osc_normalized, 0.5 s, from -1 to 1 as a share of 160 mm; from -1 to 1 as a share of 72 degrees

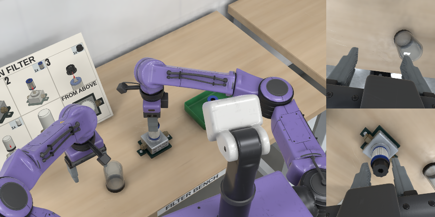R 552 -28 119, 0 0 -100, -91 42 0, 40. L 450 208 143, 0 0 -100, 18 -98 0, 78. Base. Camera -369 321 1300, 61 -25 -75, -40 -92 -2

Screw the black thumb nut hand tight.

[0.003, -0.008, 0.012, 0.000, 0.000, 0.003, 0.25, 0.000, 0.000, 0.000, 0.000, 0.000, 0.000, -0.66, 0.000, 0.000, 0.000]
